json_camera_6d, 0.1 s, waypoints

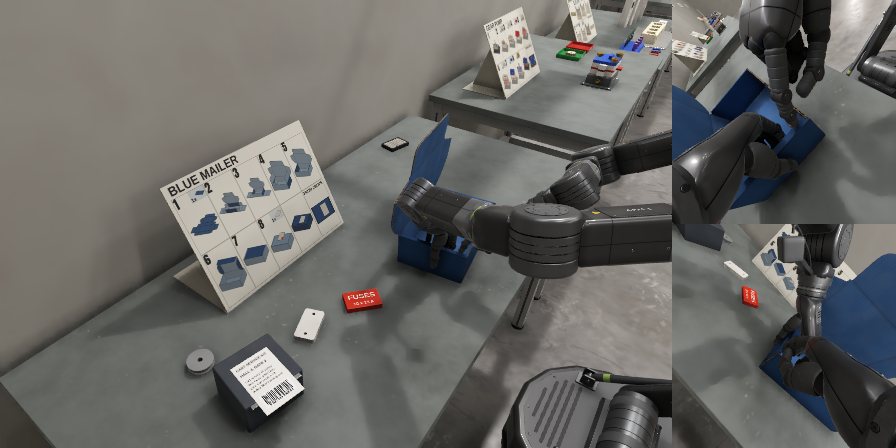R 348 68 1053, -10 78 62, -94 -29 21, 0, tips 33 78 94, 29 110 121, 5 40 64, -10 37 59, -22 38 54. L 241 83 1110, -6 83 56, -70 36 -62, 5, tips 17 -31 127, 23 -53 120, 6 -49 117, -10 -44 112, -28 -63 109. Base. Camera 1550, 1 -80 -60
{"right": {"position": [0.348, 0.068, 1.053], "rotation": [-0.339, 0.561, -0.755, -0.935, -0.287, 0.206], "gripper": 0.000, "thumb": [0.033, 0.078, 0.094], "index": [0.029, 0.110, 0.121], "middle": [0.005, 0.040, 0.064], "ring": [-0.010, 0.037, 0.059], "little": [-0.022, 0.038, 0.054]}, "left": {"position": [0.241, 0.083, 1.110], "rotation": [0.710, 0.428, -0.559, -0.702, 0.359, -0.615], "gripper": 0.005, "thumb": [0.017, -0.031, 0.127], "index": [0.023, -0.053, 0.120], "middle": [0.006, -0.049, 0.117], "ring": [-0.010, -0.044, 0.112], "little": [-0.028, -0.063, 0.109]}, "base": [0.000, 0.000, 0.000]}

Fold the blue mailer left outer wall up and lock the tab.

{"right": {"position": [0.347, 0.073, 1.056], "rotation": [-0.335, 0.561, -0.757, -0.936, -0.288, 0.201], "gripper": 0.000, "thumb": [0.033, 0.079, 0.094], "index": [0.029, 0.110, 0.121], "middle": [0.005, 0.040, 0.064], "ring": [-0.010, 0.038, 0.059], "little": [-0.022, 0.038, 0.055]}, "left": {"position": [0.240, 0.083, 1.109], "rotation": [0.713, 0.429, -0.555, -0.699, 0.369, -0.612], "gripper": 0.001, "thumb": [0.015, -0.048, 0.123], "index": [0.022, -0.049, 0.119], "middle": [0.006, -0.046, 0.114], "ring": [-0.010, -0.040, 0.109], "little": [-0.028, -0.063, 0.109]}, "base": [0.000, 0.000, 0.000]}
